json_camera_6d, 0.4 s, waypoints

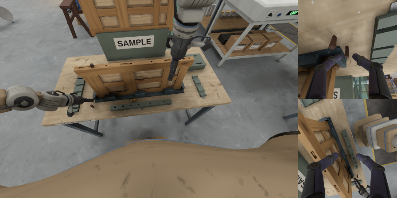R 89 -110 398, -3 47 88, -24 85 -46, 45, tips 0 -31 146, 0 30 146. L -390 3 639, 6 -2 100, -99 -10 5, 26, tips 0 21 146, 0 -21 147. Base. Camera 609, 0 -48 -88
{"right": {"position": [0.089, -0.110, 0.398], "rotation": [0.970, 0.226, -0.086, -0.240, 0.854, -0.462], "gripper": 0.045, "thumb": [0.000, -0.031, 0.146], "index": [0.000, 0.030, 0.146]}, "left": {"position": [-0.390, 0.003, 0.639], "rotation": [-0.097, 0.995, 0.026, -0.994, -0.099, 0.053], "gripper": 0.026, "thumb": [0.000, 0.021, 0.146], "index": [0.000, -0.021, 0.147]}, "base": [0.000, 0.000, 0.000]}

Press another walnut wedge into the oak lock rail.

{"right": {"position": [0.089, -0.110, 0.398], "rotation": [0.970, 0.226, -0.087, -0.240, 0.853, -0.463], "gripper": 0.045, "thumb": [0.000, -0.031, 0.146], "index": [0.000, 0.031, 0.146]}, "left": {"position": [-0.390, 0.004, 0.642], "rotation": [-0.097, 0.995, 0.027, -0.994, -0.098, 0.054], "gripper": 0.007, "thumb": [0.000, 0.011, 0.146], "index": [0.000, -0.011, 0.147]}, "base": [0.000, 0.000, 0.000]}
